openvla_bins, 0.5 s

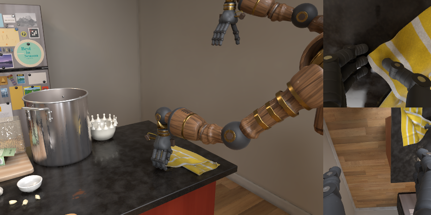R 324 -324 1288, 0 96 28, -83 16 -54, 126, tips 0 -75 145, 23 74 147, 0 74 147, -23 74 147. L 10 258 1196, 0 96 28, 53 -24 81, 23, tips 0 17 141, 23 -24 145, 0 -24 145, -23 -23 145. Camera 1514, 0 -96 -28

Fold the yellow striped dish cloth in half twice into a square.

128 128 128 128 128 128 255 128 128 128 128 128 128 128 128 128 128 128 128 131 126 132 128 128 128 3 128 125 129 128 133 128 128 133 128 128 134 128
